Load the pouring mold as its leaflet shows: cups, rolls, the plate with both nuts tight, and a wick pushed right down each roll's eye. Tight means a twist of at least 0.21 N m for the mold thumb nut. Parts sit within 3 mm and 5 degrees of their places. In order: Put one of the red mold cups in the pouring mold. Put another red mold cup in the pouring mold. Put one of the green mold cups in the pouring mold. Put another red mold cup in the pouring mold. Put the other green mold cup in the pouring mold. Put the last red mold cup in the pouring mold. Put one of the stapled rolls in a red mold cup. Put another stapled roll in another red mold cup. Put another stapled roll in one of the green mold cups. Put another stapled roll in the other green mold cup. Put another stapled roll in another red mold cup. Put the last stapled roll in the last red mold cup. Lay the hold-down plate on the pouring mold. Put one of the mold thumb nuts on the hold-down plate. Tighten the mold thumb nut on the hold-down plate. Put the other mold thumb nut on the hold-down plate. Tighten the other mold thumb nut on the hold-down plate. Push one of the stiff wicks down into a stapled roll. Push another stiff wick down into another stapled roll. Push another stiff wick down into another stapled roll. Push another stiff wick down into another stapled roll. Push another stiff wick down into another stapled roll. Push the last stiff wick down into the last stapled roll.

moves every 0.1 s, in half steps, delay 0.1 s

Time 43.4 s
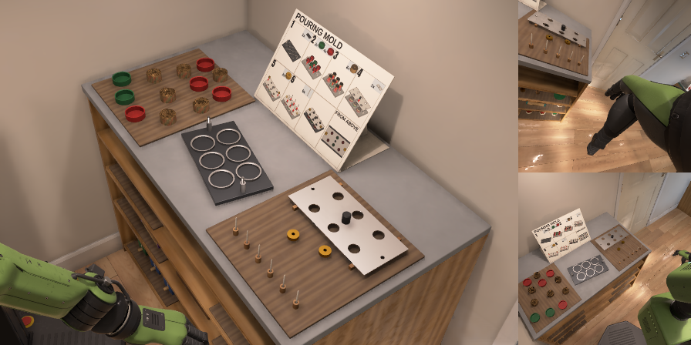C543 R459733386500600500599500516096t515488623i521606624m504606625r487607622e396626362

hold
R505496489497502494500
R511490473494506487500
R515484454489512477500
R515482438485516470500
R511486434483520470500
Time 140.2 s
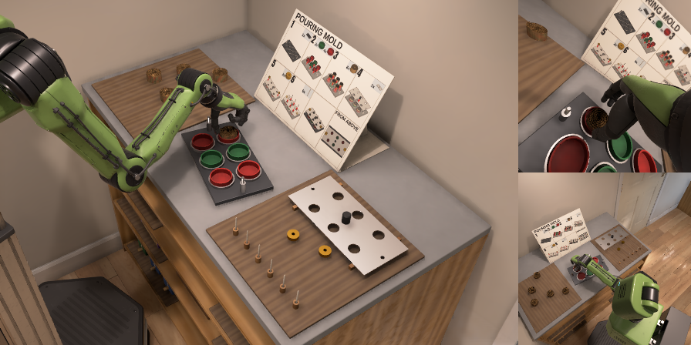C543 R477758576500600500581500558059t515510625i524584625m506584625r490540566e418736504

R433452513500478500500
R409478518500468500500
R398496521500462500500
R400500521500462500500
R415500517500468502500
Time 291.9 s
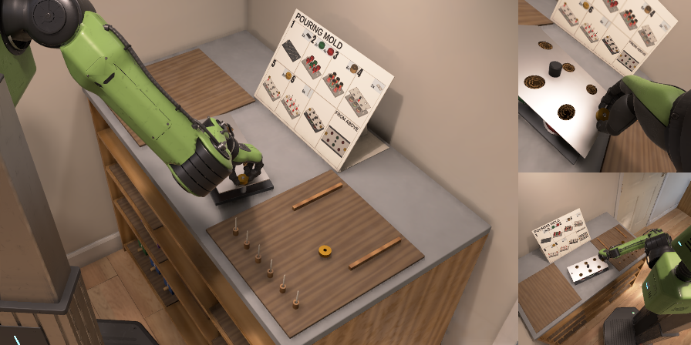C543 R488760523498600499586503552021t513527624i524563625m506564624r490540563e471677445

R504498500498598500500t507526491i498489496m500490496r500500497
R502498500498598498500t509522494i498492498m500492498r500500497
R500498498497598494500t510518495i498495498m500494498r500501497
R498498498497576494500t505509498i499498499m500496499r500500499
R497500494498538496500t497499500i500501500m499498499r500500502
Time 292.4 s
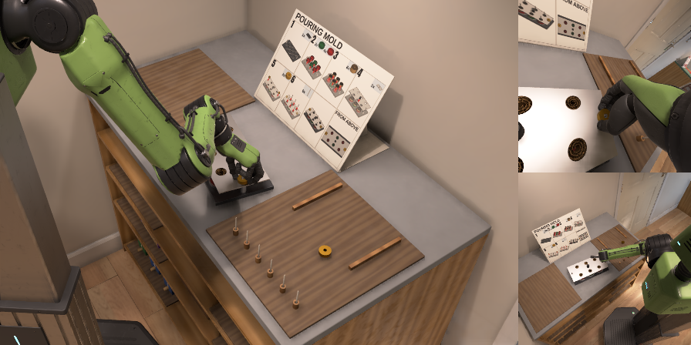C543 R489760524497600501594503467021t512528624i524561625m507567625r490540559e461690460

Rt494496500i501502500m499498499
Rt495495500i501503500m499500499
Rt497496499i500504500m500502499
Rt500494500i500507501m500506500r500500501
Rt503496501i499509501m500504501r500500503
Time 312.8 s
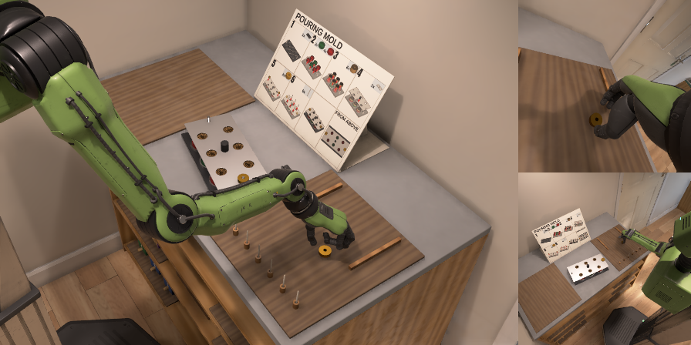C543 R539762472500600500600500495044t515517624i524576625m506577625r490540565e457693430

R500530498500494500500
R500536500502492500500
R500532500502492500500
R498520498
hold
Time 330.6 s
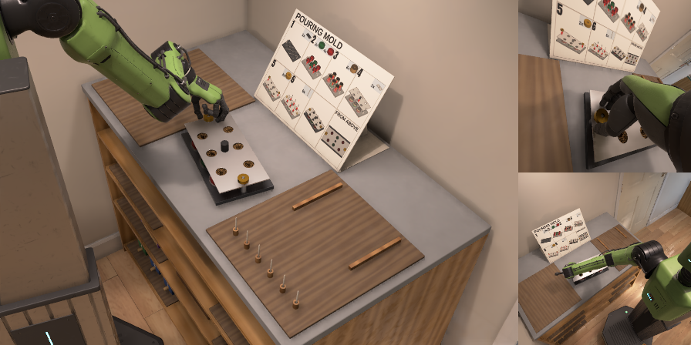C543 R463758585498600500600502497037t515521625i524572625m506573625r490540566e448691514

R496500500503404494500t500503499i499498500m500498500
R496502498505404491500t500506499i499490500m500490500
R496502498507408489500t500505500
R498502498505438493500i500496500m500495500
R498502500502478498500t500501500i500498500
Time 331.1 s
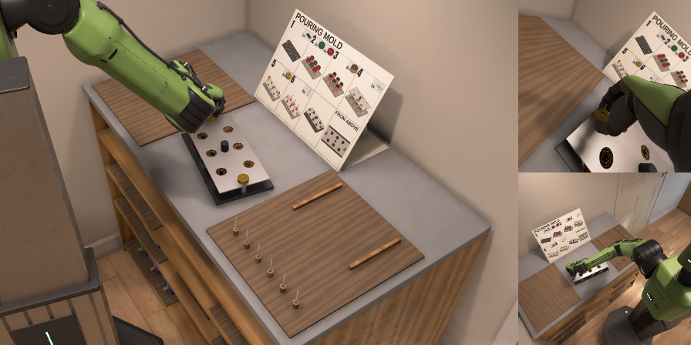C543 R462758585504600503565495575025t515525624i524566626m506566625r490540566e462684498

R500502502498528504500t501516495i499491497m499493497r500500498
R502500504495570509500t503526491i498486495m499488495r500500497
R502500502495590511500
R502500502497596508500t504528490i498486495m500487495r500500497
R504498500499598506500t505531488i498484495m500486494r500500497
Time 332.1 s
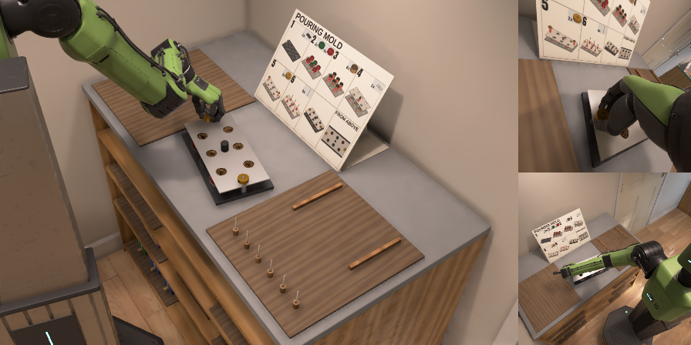C543 R462759585500600501595500467020t514527624i524563625m505562624r490541559e442691521

R500500500495566490500t502512497i499494498m500495498r500500499
R500500500497530494500t500499500i499500500m500499500r500500502
R502500498502486502500t500498500i500501500m500501500r500500502
R504500498505444510500t501497500i500502500m500502500
R506500497505418511500t501496500i500503499m500503499
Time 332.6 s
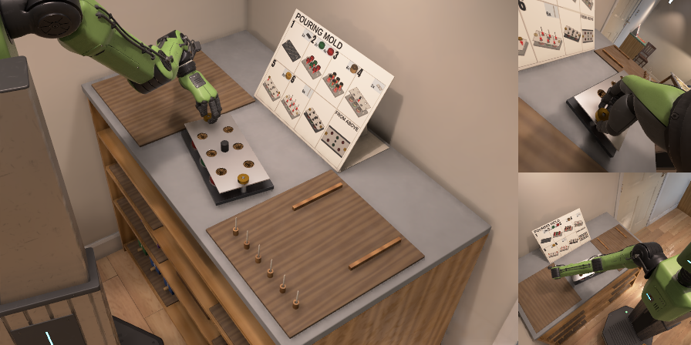C543 R462759585505600497573494432024t513526624i524565625m505565625r490542559e435687534

R504498498503408510500t500494500i500507500m500507500r500499502
R502500500501404506500t500495500m501506500r500499504
R498500502500404502500t501498500r500499505
R498500502500404498500m501502500r500499504
R496502500502406496500t501501500i500501500r500500503
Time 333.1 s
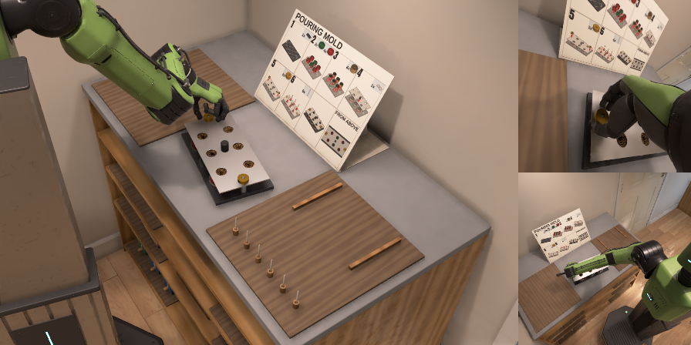C543 R463758585498600500600502508037t514519624i524572625m506572625r490541563e450690511

R496502500503406492500t500508500i500495500m500493500
R496502500507404489500t500512500i500494500m500490500
R496502498507422491500t500502500i500498500m500499500
R498500498504460496500t501512497i499494498m500497498r500500499
R502500502500508502500t502525491i498488496m500490495r500500497
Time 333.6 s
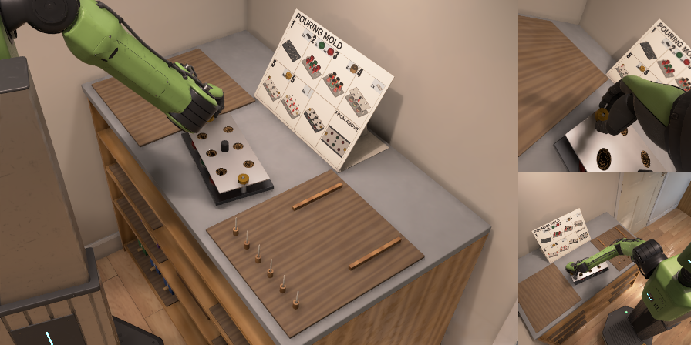C543 R462759585505600504561494579026t515526624i524568625m506566625r490541566e463683497

R502500504497554508500t503533487i498483495m499484494
R502500504495584511500t504534486i498484495m499485494r500500497
R504500504495596511500t505536484i498484495r500500497
R504500502497598508500
R504500500498598504500r500501497
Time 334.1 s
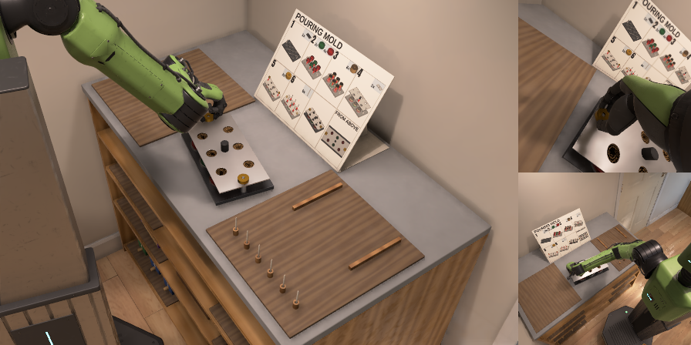C543 R462759585500600501590500544021t514528624i524564624m505564624r490541562e456688504

R504500500498598500500t506534485i498486495m500487495r500501497
R504500500498600496500t506533486m500488495
R502500500497598492500t506531487i498488496m500489496r500501497
R500500500497594488500t506530488i497489496m500490496
R500500500495580489500t504520494i498493498m500493498r500500499
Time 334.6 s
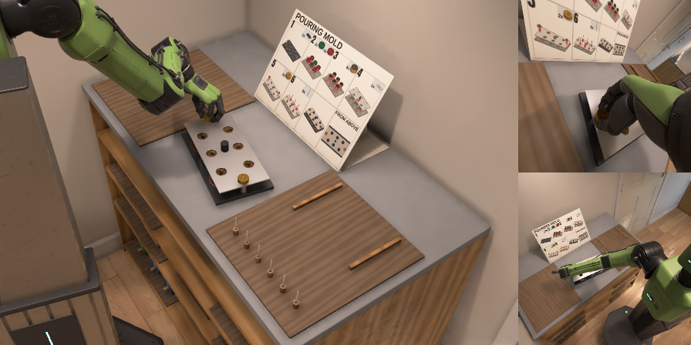C543 R462759585501600500591499459020t513528624i525563624m506564624r490542557e441691524

R502500498495546492500t501504499i500498499m500498499r500499501
R502500498t500498500i501500500m500500499r500499502
Rt501497500i501501500m500501499
Rt501497500i500503500m500503500
R500500498t501495500i500506500m500505500r500500501
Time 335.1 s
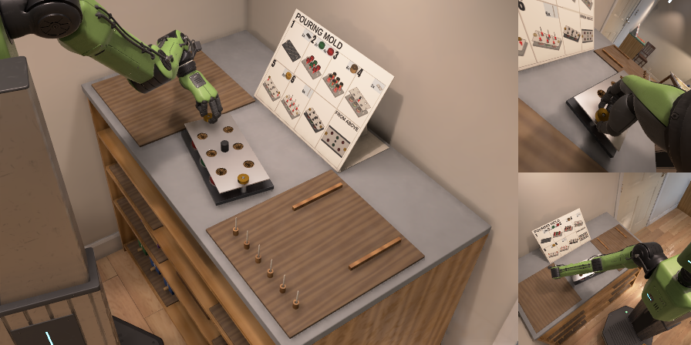C543 R462759585505600497570494429025t512525624i525565624m506566624r490541558e434687536

Rt502495500m500506501r500499504
Ri499505501r500499506
R502500500502476504500t501499501r500499506
R502500500505442510500
R504500496505418511500
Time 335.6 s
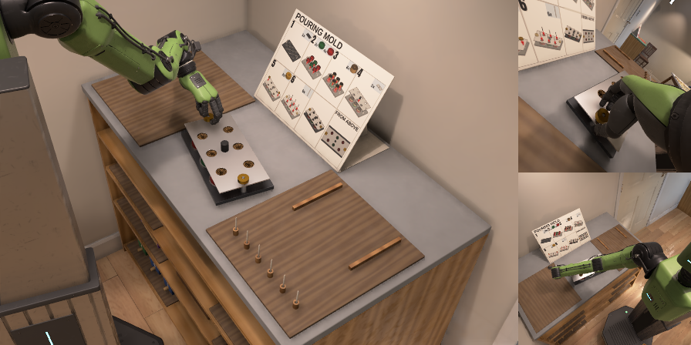C543 R463759585505600497575495434037t515520624i524572625m506572625r490540564e435688534

R502500498503408510500m501501501r500500501
R500500500501406506500
R496500502500406502500
R496500502500404498500
R496502502501404494500
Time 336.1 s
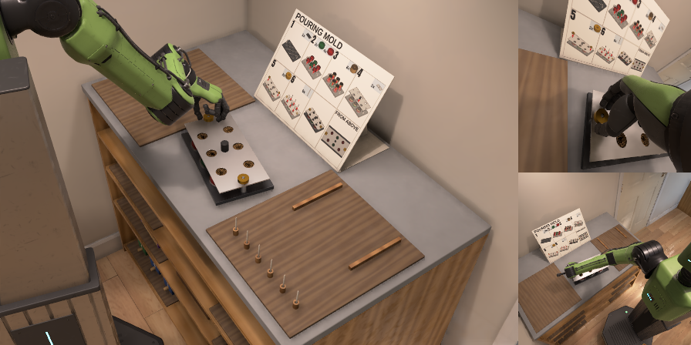C543 R463759585498600500600502510037t515520625i524572625m507573625r490540566e450690511

R496502500503404492500t500507500i500492500m500491500
R496502498507406489500i500490500m500489500
R498502498507428491500i500495500m500494500
R498502500504464496500i500496500m500496500
R500500502500512502500t501515496i499493498m499494497r500500499
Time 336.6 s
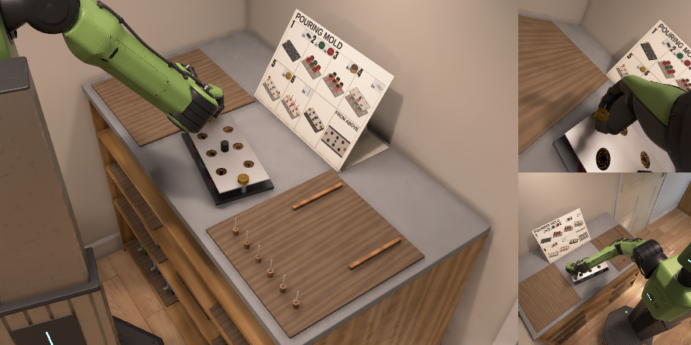C543 R462759585505600503560494580025t515525625i524565626m507565626r490540566e463683497

R502500502497558508500t503528490i498486495m499487494r500500497
R502500502495586511500t504534486i497484494m499485492
R502500502495596511500t504531488i497486495m499487494r501500497
R504500502497598508500i497486495r501500497
R504498500498598504500t505529489m500487495
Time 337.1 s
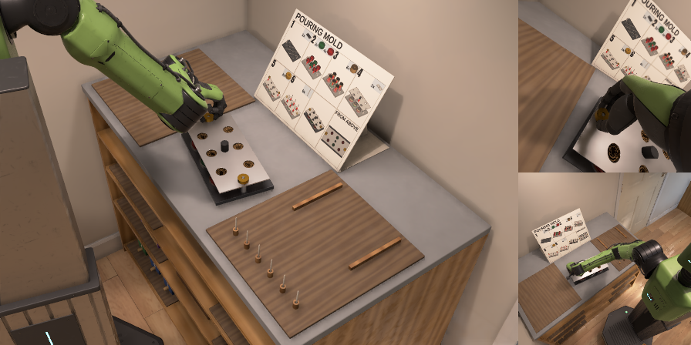C543 R462759585500600500591500542021t514528624i524563625m506563624r490540563e455688504

R502498500500598500500t504527490i498487496m500489496r500500497
R502500500500598496500t504525491i499488496m500490496r500500497
R500500500497596492500t504524492i499490497m500491497
R500500500495592489500t505522493r500501498
R498500500495576489500t503513497i499495499m500495499r500501499
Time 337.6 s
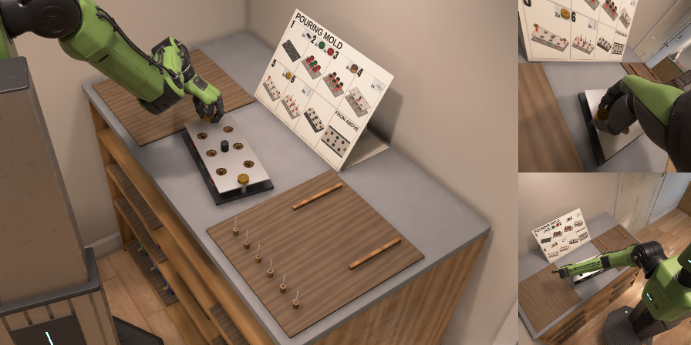C543 R462759585501600500590499457021t513527624i524563625m505563625r490540558e440690524

R500500500497542492500t501502500i499499500m500499500r500500501
R502500498500500500500t500498500i500501500m500500499
R504500498503456508500t500497500i500502499m500501499
R506500497503426512500t500496499i500503499m500503499
R504498498503410510500t500494500i500506500m500506500r500500501
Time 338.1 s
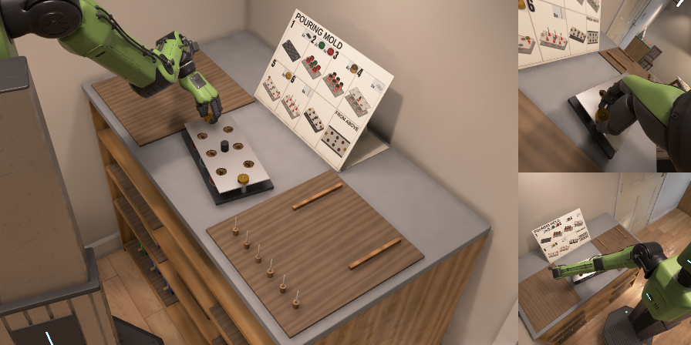C543 R462759585504600498579496439025t513525624i524565625m506565625r490540558e437689531

R502500500503406508500t501495500i500506501m500507501r500500504
R498500502500404504500t502498500r500500505
R496500502500404500500i499503500r500500505
R496502500502404496500t501501500m501501500r500500504
R496502500503404494500t501506500i500495500m501495500
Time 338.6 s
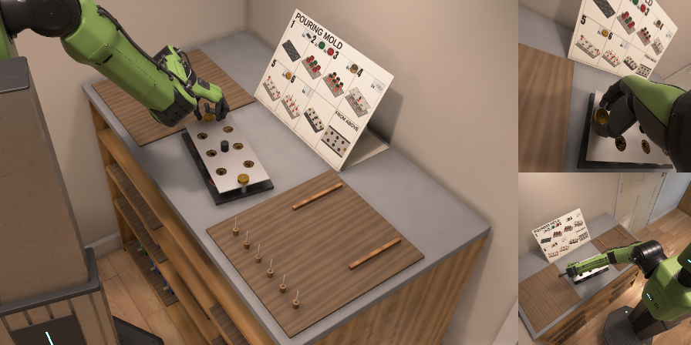C543 R463759585499600499598501520037t514520624i524572625m506572626r490540563e451690509

R496502500505406491500t501512500i500490500
R496502498507414489500i500493500m500494500
R498502498505448493500t500499500i500495500m500494500
R502500500502492500500t499501499i500499499m500499499
R504502502497542506500t500516495i499491497m499492496r500500498
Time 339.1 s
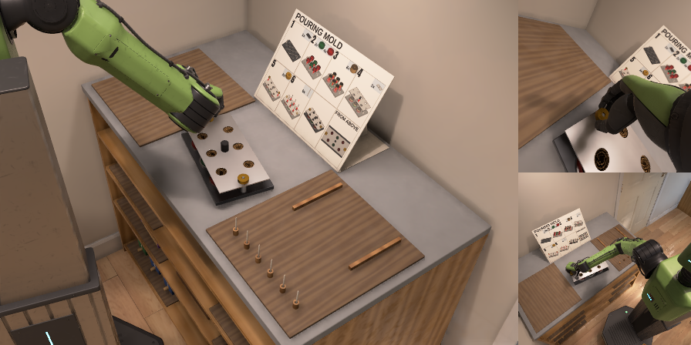C543 R462759585505600504557493582025t516527625i524566626m507567626r490540566e464683496

R502502502495578511500t502532489i498485495m499487494r500500497
R502500502495594511500t504539484i497482494m499484493
R504498502497596508500t506537484r500500497
R504500500496596504500t507537483i496481493m500484493r500500497
R504500500498598502500t507535485i497483494m500485494
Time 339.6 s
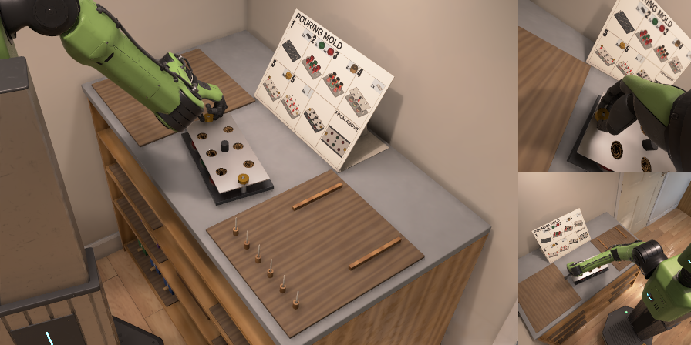C543 R462759585499600500595501532020t513528624i524563625m506564624r490540563e453689506

R504500498500598498500t506533487i497484495m500487495r500500497
R502500498497596492500t505530489i498486496m499489496
R500500500495594490500t505526490i498488496m499490496r500501497
R500500500495586489500t504519494i498491497m500493498
R500500498497554490500t502507499i499496499m500497499r500500501
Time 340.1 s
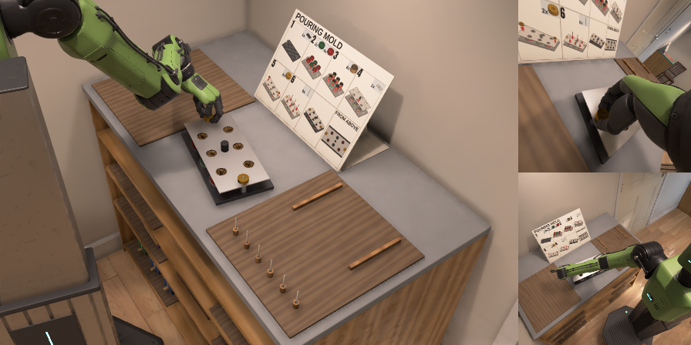C543 R462759585502600499585498447021t514528624i524563625m506564624r490541558e438690528

Rt500499500i499500500m501500500
Rt500498500i500501500m500501499
R502500498t500497500i500503500m500503500
Rt500497500i500504500m500504500
Rt501494500i500507500m500507501r500500503
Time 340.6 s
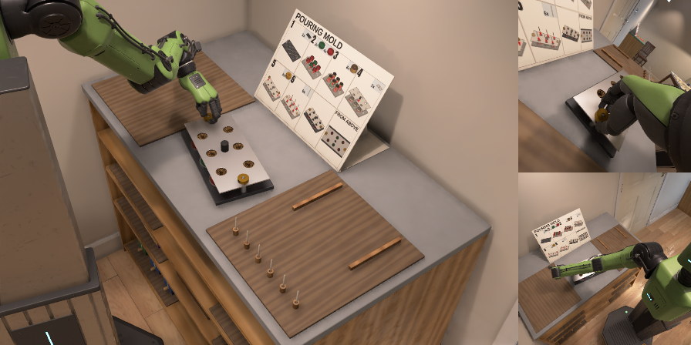C543 R462759584506600497570494429026t514524624i524565626m506566624r490541559e434687536

Rr500500505
Rt501498500r500500505
Rr500500504
R500500502
hold
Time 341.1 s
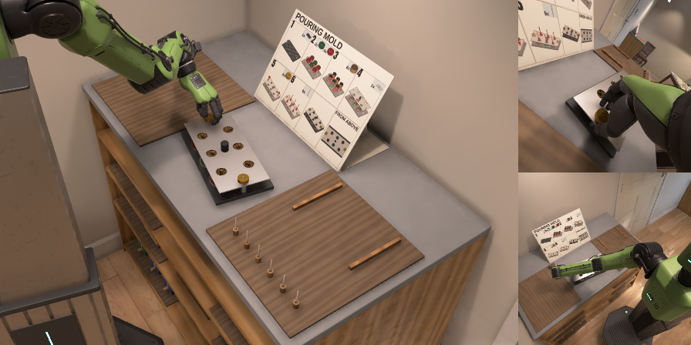C543 R463759584506600497570494429038t514520624i524572626m506573625r490540565e434687536

hold
hold
R502498500503466506500t500501500
R502498500503430512500
R504500496503412512500
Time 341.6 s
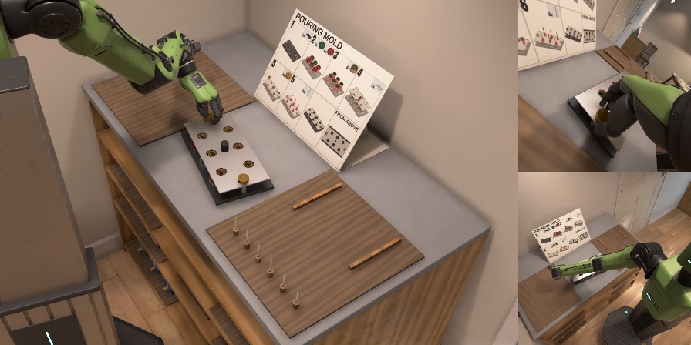C543 R463759585504600498576495435037t515520624i524572626m506573625r490540566e436688533

R502500498503408510500
R500500502501406506500
R496502504500404502500
R496502502502404498500
R496502500501404494500t500503500i500497500m500498500
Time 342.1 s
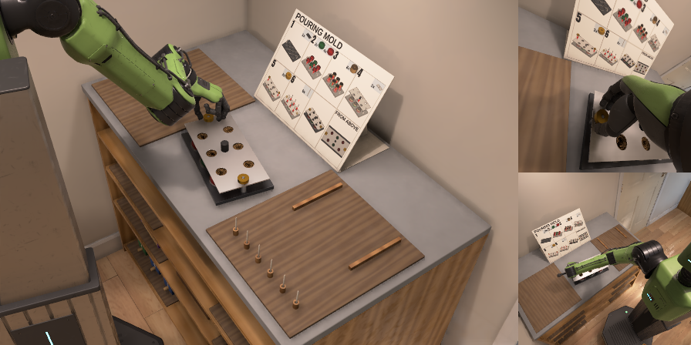C543 R463759585498600499599502515036t515521624i524572626m506573625r490540566e450690510

R496500498503404492500t500510500i500494500m500490500
R496500498507408489500t500505500m500493500
R498502498505438493500t500499500i500494500m500495500
R500502500504478498500t500505499i500498500
R500502504498528504500t502520495i499492498m500492497r500500498
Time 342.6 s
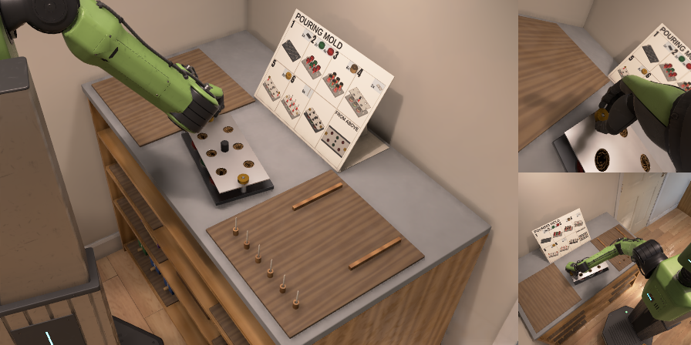C543 R462759585506600504558494581026t515525625i524566626m506566626r490540566e463683497

R502500504495568509500t503530489i498488495m499487494r500500497
R502500504495590511500t504532488i498487495m499486494
R504500504497598510500t505533487i498487495m499486494r500500497
R504498502499600506500t505535485i498485495m500485493r500500497
R504498502498598502500t506533486i498487495m500486494
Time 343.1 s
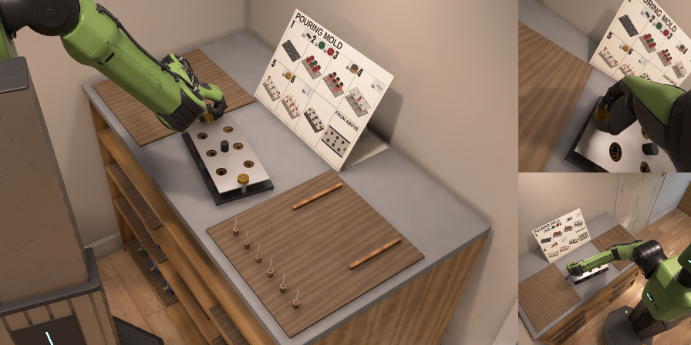C543 R462759585499600500593501537021t514528624i524563624m505563624r490540563e454689505

R502498500500598498500t506531488i497488496m500487495r500500497
R502498500499598494500t506529489i497490497m500488495
R500498500497596490500t506527490i498490497m500489496r500501497
R500500502495592489500t505524492i499491497m500491496
R500498502495568490500t502512497i499495499m500495498r500500499
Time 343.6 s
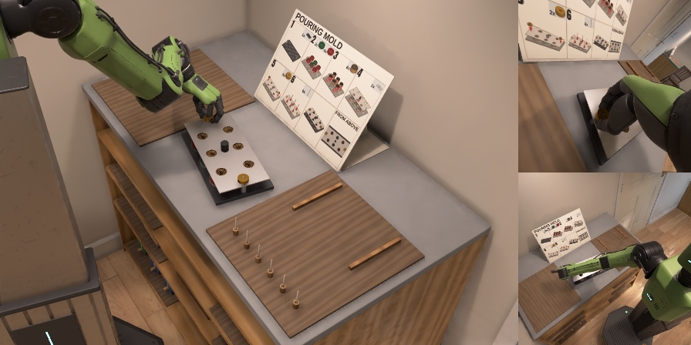C543 R462759585501600500588499452021t514528624i523564625m506564625r491541558e439690526

R500498500t500499500i499500500m500499500r500499502
R504498498502486502500t501497500i499501499m500500499r500499502
R506498497505446508500t501496500i500502499m500501499
R504498498505420511500t501496500i500503500m500503499
R502500498501410510500t501494500i500507501m500507500r500500502
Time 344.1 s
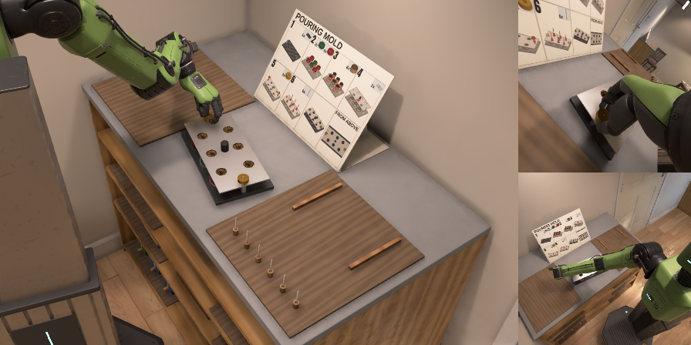C543 R463759585503600499582497443026t513524624i523565624m506566625r491540559e438689529

R500502500501406506500i500505501m500506501r500500504
R498502502500404502500t501498500r500500505
R498500502500404498500i500501500r500500504
R496500500502404496500t501501500i500501500r500500503
R496502500503406492500t500509500i500496500m500493500
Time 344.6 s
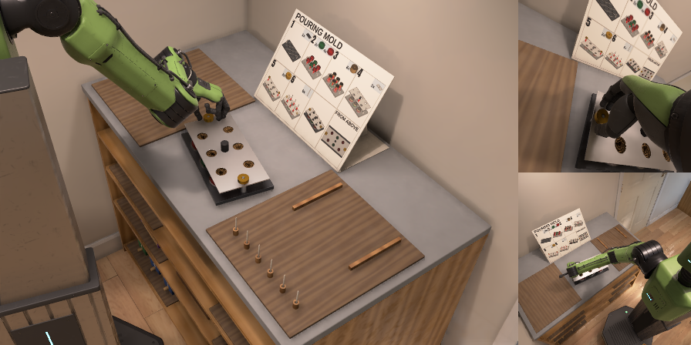C543 R463759585499600499597501526037t515520624i523572625m506572625r491540564e452690508

R496502500507406489500t500511500i500490500m500490500
R496502498507424491500t501508499i500496500m500496499
R498502498504460496500t502519494i499492497m500494496r500500498
R502502502500508502500t503531487i498488495m500488493r500500497
R504500504497554508500t502533486i498485494m500485493
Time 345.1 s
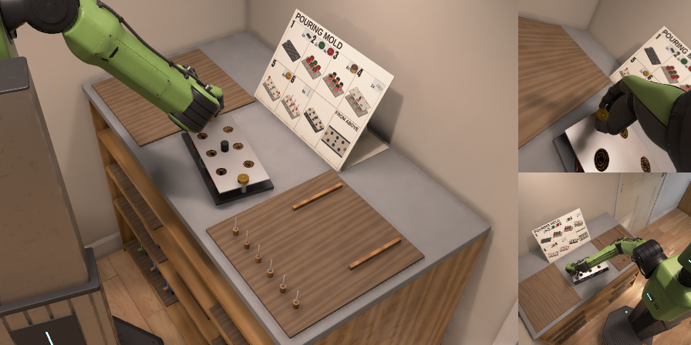C543 R462759585506600504557494582023t517527624i523566625m506566624r491540565e463683496

R505500506495584511500t502534486i498484495m499484494r500500497
R507500505495596511500i498483495m499484494r500500497
R506500501497600508500t503535485i498485495
R506500499498600504500m500486494r500500497
R504500498498600500500t504534486i498487496m500487495
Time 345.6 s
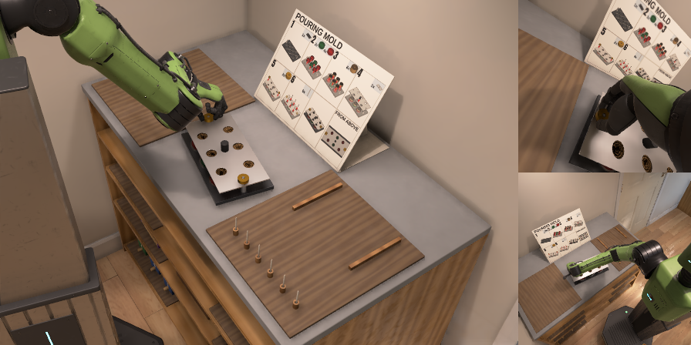C543 R462759585498600500596501528020t514528624i523563624m505564623r491540560e452690507

R502500498498600496500t504533486i498488496r500501497
R500500498497598492500t505532487i498489496m501488496
R500500498497592488500t505530488
R500500498495578489500t503520494i499493498m500492497
R500500498495544492500t501505499i500498500m499497499r500500501
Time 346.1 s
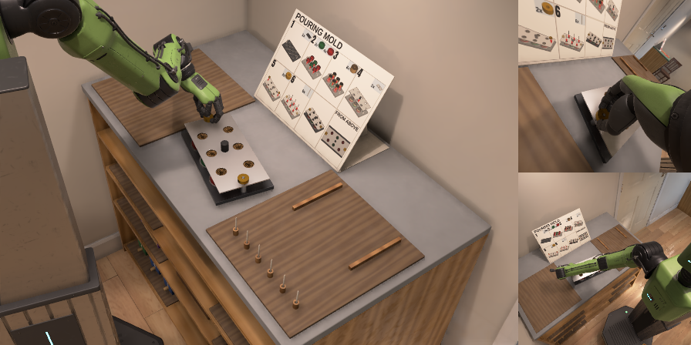C543 R462759585503600499582497443021t514528624i523563624m506565624r491541557e437689529

R500500498t500499500i500501500m499500499
Rt500497500i500502500m499501499
Rt500497500i500503500m500503500
Rt500494500i500505500m500505500r500499501
Rt501494500i500505500m501505501r500499504
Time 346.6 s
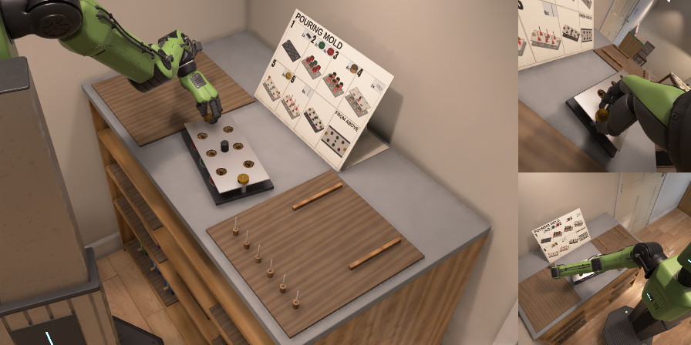C543 R463759585505600497570494428027t514524624i524566625m505567624r490541558e434686536

Rt501496500i500505500r500499506
Rt501499501m501502501
R502500500502476504500t501501500r500500504
R502500500505440510500
R502500498505418511500m500501500
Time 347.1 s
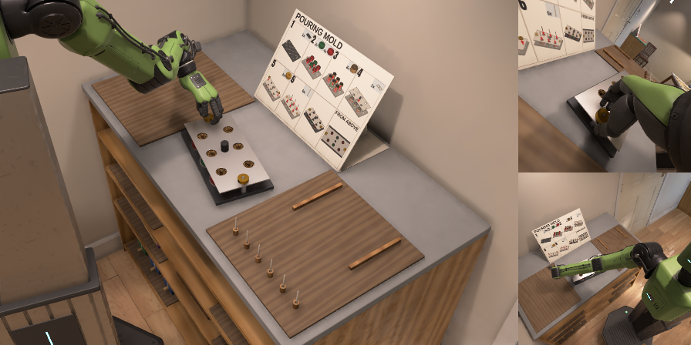C543 R463759585504600497574495433037t515520625i524572625m506572625r491540564e435687534

R502498498503408510500
R502498502501404506500r500500501
R498502504500404502500
R496502502502406498500
R494502501501406494500
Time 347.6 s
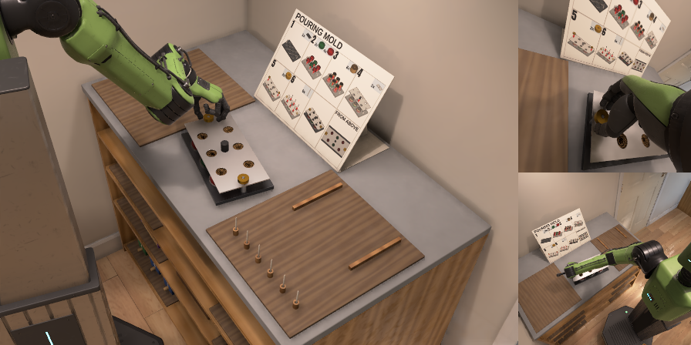C543 R463759585498600500599502510037t515521624i524572625m506573625r491540566e449690511

R496502500503404492500t500508500i500493500m500492500
R496502500507404489500t500503500i500500501m500498500
R496502498507426491500t501515497i499494499m500493498r500500498
R498502498504464496500t502527491i498489497m500489495r500500497
R502500502500512502500t503536485i498483494m499484493
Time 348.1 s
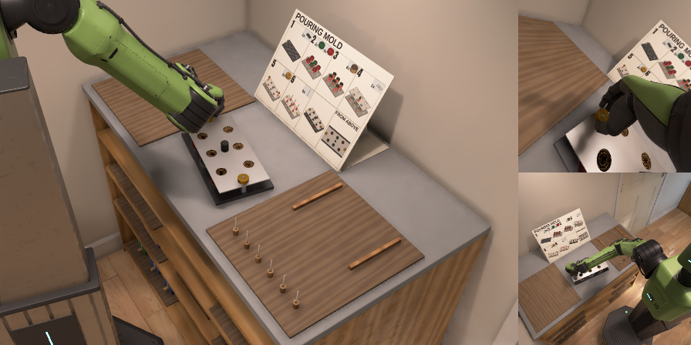C543 R462759585505600504560494580028t516525624i524569625m506568625r491540566e463683497

R505500506497560508500r500500497
R507500505495588511500t503534485i498485495m499484494r500500497
R506498503495598511500
R506498501497600508500r500500497
R506500501498600504500t504535484
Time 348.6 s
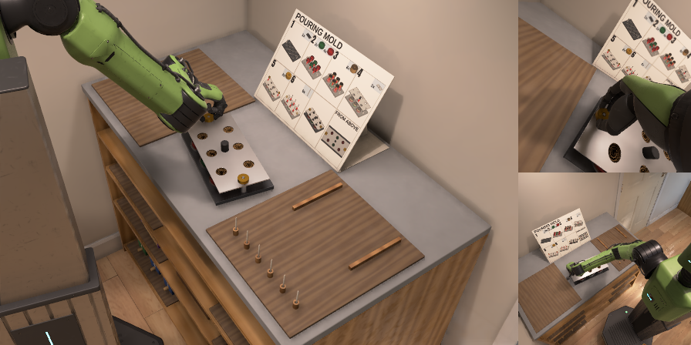C543 R462759585500600500590500543021t515529623i523564624m505565623r491540561e455689504

R504500500498600500500r500501497
R502500498500600496500
R502500498497598492500
R500500498495594489500r499501499
R500500498495576489500t503522493i499492498m501491497r500501499
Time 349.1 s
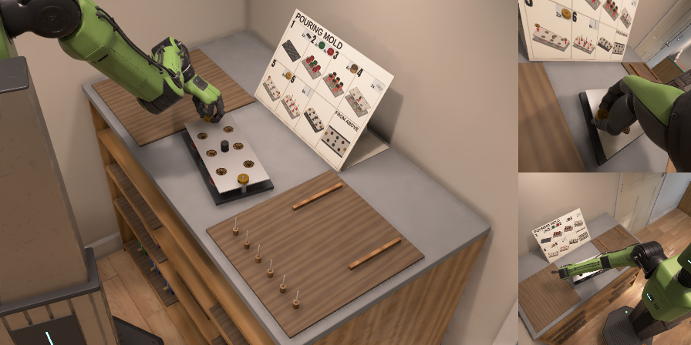C543 R462759585501600500590500457020t515529623i523564624m505564624r491541557e440690525

R500500498497542492500t501504499i500498499m500498499r500500501
R502500496500500500500t500498500i500501500m500500499r501499501
R504500496503456508500t500497500i500502500m499501500
R504500498503424512500t500497500i500503500m500503500
R502498498503410512500t500494500i500505500m500505500r500500501
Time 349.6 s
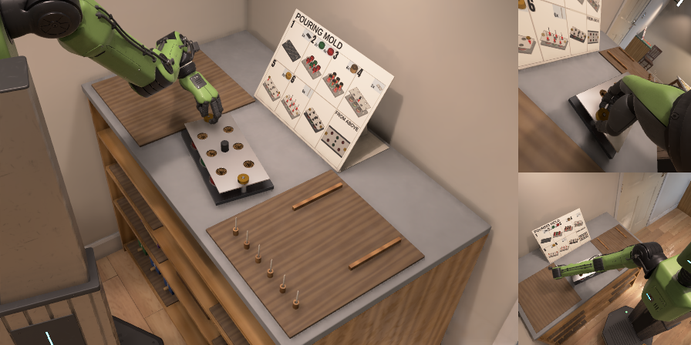C543 R463759585504600499579496439025t515526624i523566624m505566624r491541558e437689531

R500498500501406508500t500495500m501505500r499499504
R498500502500402504500i500503501m501503501r499499506
R498500502502404500500t500499500i500502501m501502501r499500506
R496500502502404496500t500501501
R496500500503404494500t500505501i500497501m501496501r500500503
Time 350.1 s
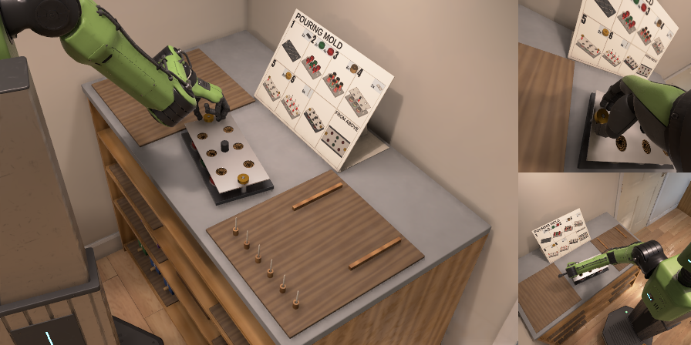C543 R463759585498600499598502520037t515520624i523572625m506572625r490540564e451690509

R494502501505404491500t500509500i501493500m501493500
R494502499507414489500t501511498i500494499m500495499r500500499
R496500498505448493500t500501500i500496500m500497500r500501500
R500500500502492500500t500507498i499497499m500497499
R502500504497540506500t500520494i499490497m500490497r500500498
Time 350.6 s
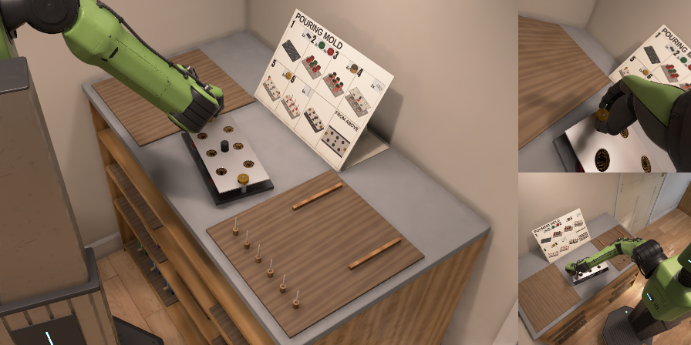C543 R462759585506600504557494582025t517526624i524566625m506567625r490540565e463683497

R502502504495578511500t502534486i498484494m499484493r500500497
R502500502495594511500t504538484i498484494m499484493
R504500502497598508500i498484495m499483493r500500497
R504500500499598506500r500500497
R504500500498598502500m499484493
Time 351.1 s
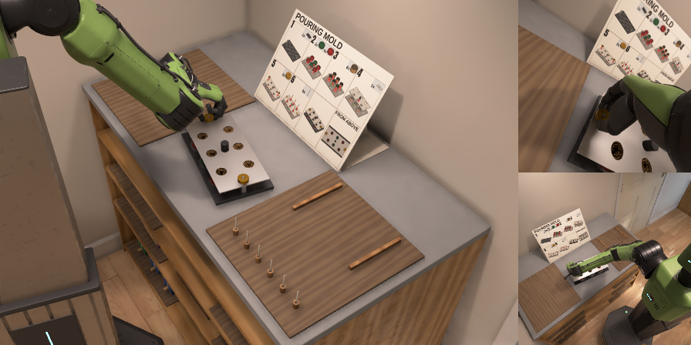C543 R462759585499600500595501532021t514528624i524563624m506564624r490541562e453689507

R502500498498598498500t506534486i497487495m499486494r500501497
R500500498497596494500t506531488i497489496m499488495
R500500498497594490500t506527490i497490497m500489496r500501497
R498500500497586488500t504521494i498492498m500492497
R498500498497554490500t501508498i500497499m500497499r500499500
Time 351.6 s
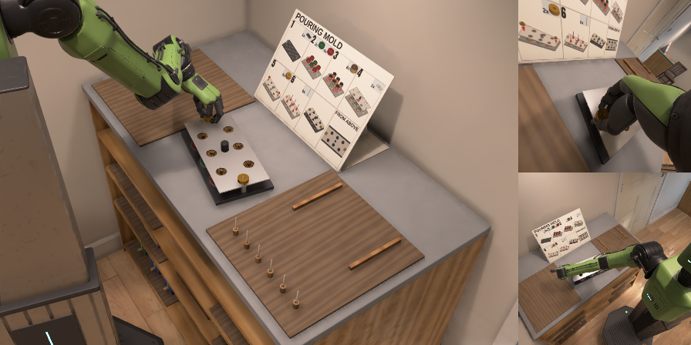C543 R463759585502600500585498447021t515528624i524563625m505564624r490542558e438690528

R500500498498520496500t499499500i501499499m500500499r500500502
Rt499497500i500500499m500501499r500500502
Rt500497500i500502500m500502500
Rt500496500i500504500m500504500
Rt500494500i500507501m500506501r500499503
